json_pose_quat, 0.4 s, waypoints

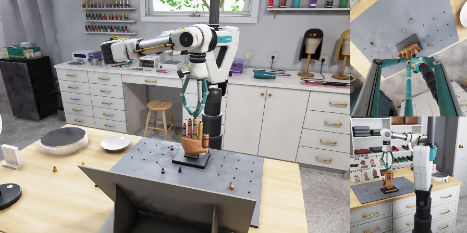R 386 -340 226, -2 0 -100, -97 25 2, 11, tips 0 -11 198, 10 7 199, -11 7 198. Base. Camera 1187 -799 611, -83 39 -40, 42 91 -1
{"arm": {"position": [0.386, -0.340, 0.226], "rotation": [0.008, 0.612, -0.791, -0.003], "gripper": 0.011, "thumb": [0.000, -0.011, 0.198], "index": [0.010, 0.007, 0.199], "middle": [-0.011, 0.007, 0.198]}, "base": [0.000, 0.000, 0.000]}

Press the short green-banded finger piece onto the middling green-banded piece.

{"arm": {"position": [0.386, -0.341, 0.220], "gripper": 0.000, "thumb": [0.000, -0.002, 0.195], "index": [-0.001, 0.000, 0.194], "middle": [0.000, -0.001, 0.193]}}
